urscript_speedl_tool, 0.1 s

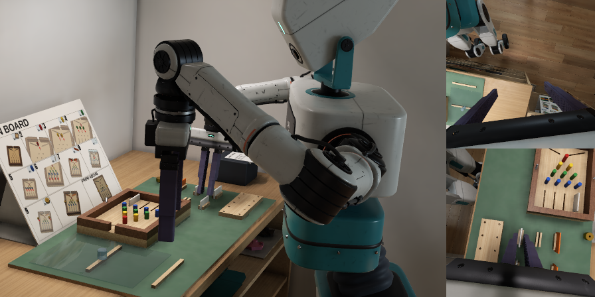R -4 674 1942, -9 97 -24, -93 0 36, 17. L -57 444 1134, 0 100 0, -2 0 -100, 128. Base. Camera 733, 2 27 96, 100 -7 0

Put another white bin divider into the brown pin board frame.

speedl(in_tool([-0.019, 0.001, 0.049, 0.00, 0.00, 0.00]), a=5) # right
rq_move(222) # right
speedl(in_tool([0.000, 0.000, 0.000, 0.00, 0.00, 0.00]), a=5) # left
rq_move(0) # left
set_base([0.000, 0.000, 0.00])
